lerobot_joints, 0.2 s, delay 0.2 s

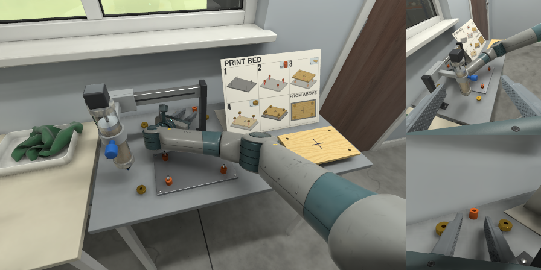R joints 61 7 -82 69 -11 -97 -79, 830 -127 27, 76 -59 -28, -62 -79 -2, 43. L joints 23 66 30 130 -55 82 -10, 403 312 390, 37 -82 -44, -91 -41 0, 110. Torso joints 604. Base. Head -14 44. Camera 135 -17 573, 70 -17 -70, -24 -97 0
{"right_j1.pos": 61.1, "right_j2.pos": 6.7, "right_j3.pos": -82.0, "right_j4.pos": 68.7, "right_j5.pos": -11.0, "right_j6.pos": -97.0, "right_j7.pos": -79.4, "right_grip.pos": 33, "left_j1.pos": 23.0, "left_j2.pos": 66.2, "left_j3.pos": 29.5, "left_j4.pos": 129.7, "left_j5.pos": -54.7, "left_j6.pos": 82.4, "left_j7.pos": -9.9, "left_grip.pos": 86, "t1.pos": 604.4, "forward.pos": 0.0, "left.pos": 0.0, "turn_left.pos": 0.0, "pan.pos": -13.9, "tilt.pos": 43.9}

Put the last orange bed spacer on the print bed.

{"right_j1.pos": 61.5, "right_j2.pos": 5.1, "right_j3.pos": -82.0, "right_j4.pos": 63.0, "right_j5.pos": -11.1, "right_j6.pos": -94.9, "right_j7.pos": -79.8, "right_grip.pos": 33, "left_j1.pos": 23.0, "left_j2.pos": 66.2, "left_j3.pos": 29.6, "left_j4.pos": 129.7, "left_j5.pos": -54.6, "left_j6.pos": 82.4, "left_j7.pos": -9.9, "left_grip.pos": 86, "t1.pos": 604.4, "forward.pos": 0.0, "left.pos": -0.1, "turn_left.pos": 0.0, "pan.pos": -13.9, "tilt.pos": 43.9}
